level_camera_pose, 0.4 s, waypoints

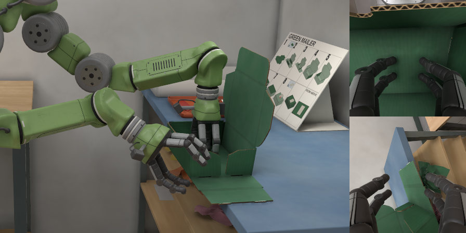R 65 474 1234, 84 51 -18, -47 86 21, 70, tips 18 -43 147, 18 43 147, -18 43 147, -18 -43 147. L 106 513 1501, 1 100 0, -17 0 99, 43, tips 18 30 147, 18 -30 146, -18 -30 147, -18 31 147. Base. Camera 531, 1 27 96, 100 -5 0
R516618559584551482453586521070t500500500i500500500m500500500r500500500 L526628625501600500483500599043t500500500i500500500m500500500r500500500 B500500500

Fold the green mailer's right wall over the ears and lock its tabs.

R518627562592530473477594527070t500501500r500501500 L526632625500600499483501599055t500505501i500493502m500498501r500501501
